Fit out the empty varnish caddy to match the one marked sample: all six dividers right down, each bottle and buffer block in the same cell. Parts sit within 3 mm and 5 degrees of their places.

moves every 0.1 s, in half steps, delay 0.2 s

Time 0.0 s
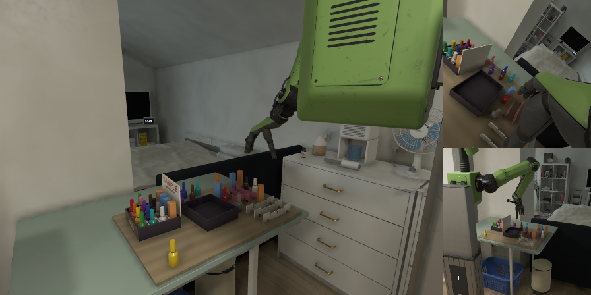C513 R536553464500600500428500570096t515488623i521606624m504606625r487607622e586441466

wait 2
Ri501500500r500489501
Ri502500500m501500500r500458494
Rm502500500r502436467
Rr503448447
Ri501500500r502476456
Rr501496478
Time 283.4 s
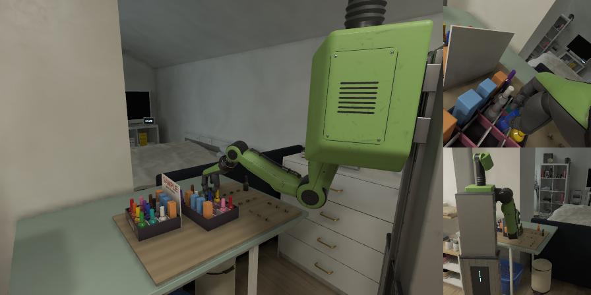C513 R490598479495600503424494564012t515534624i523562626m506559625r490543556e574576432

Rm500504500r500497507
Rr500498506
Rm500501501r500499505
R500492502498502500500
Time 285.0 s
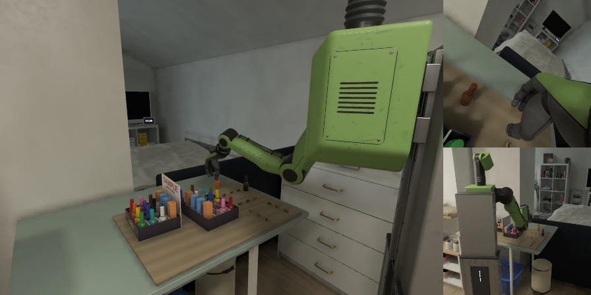C513 R493593524504600505452497588032t515523624i524570626m506570625r490540566e564562461

R516498588498526504500
R514500566497522506500
R510498543498516504500
R506498521498508502500
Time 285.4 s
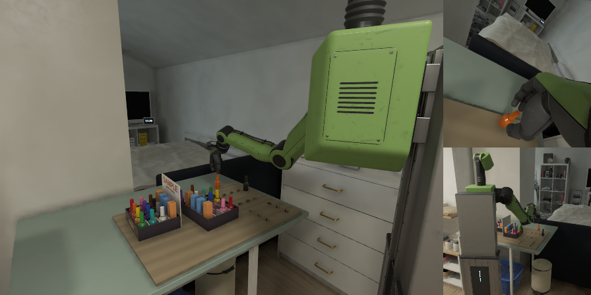C513 R496593542503600502469499595032t515523624i524570626m506570625r490540566e558552471

hold
R502500500
R502500500
hold
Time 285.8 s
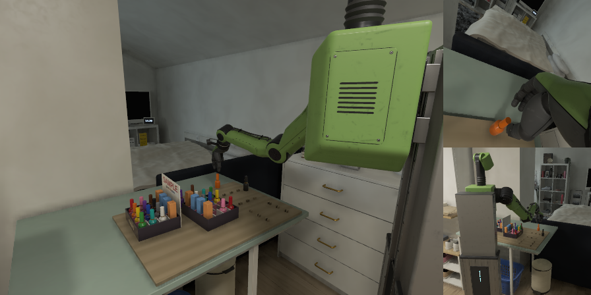C513 R497593546501600500474500597032t515523624i524570626m506570625r490540566e557550472

hold
R498512500i500499500
R498522498t500505499i500497499m500498499
R498524498500500502500t500502500i500498500m500498500
R500524500t500504500i500498500m500498500
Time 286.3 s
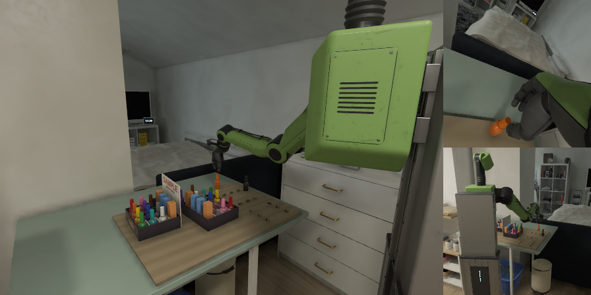C513 R497595546501600500474500597032t515524624i524570626m506570625r490540566e557551472

R500522500500498500500t501506499i499497499m500497499r500501498
R498516498t500501500i500497500m500497500r500500501
R498510500t500508500i500489500m500489500r500500501
R500508500t500499500i500501500m500501500r500500501
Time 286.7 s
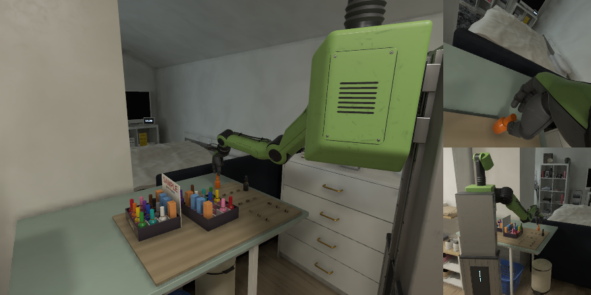C513 R497600546501600500473500596023t516529624i523566625m506567625r490541565e557551471

Rt500506499i499498499m500498499r500500498
Rt500502500i500496500m500495500r500500499
Rt500502501i500497501m500497501r500500501
Rt500501501i500497500m500496500r500500501
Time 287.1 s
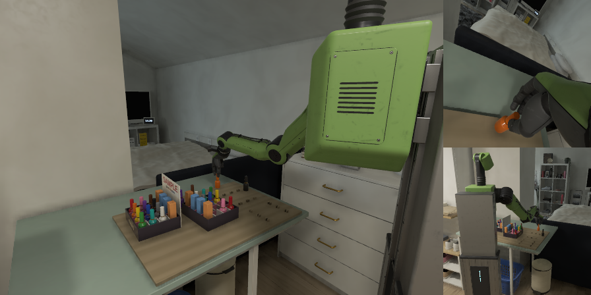C513 R496601546500600500473500596014t515533623i523562625m506562625r490540565e557551471

Rt500503501i500497500m500497500
Rt500501500i500498500m500499500
Rt500505498i500497499m500498499r500500499
Rt500509497i499496498m500496498r500500497
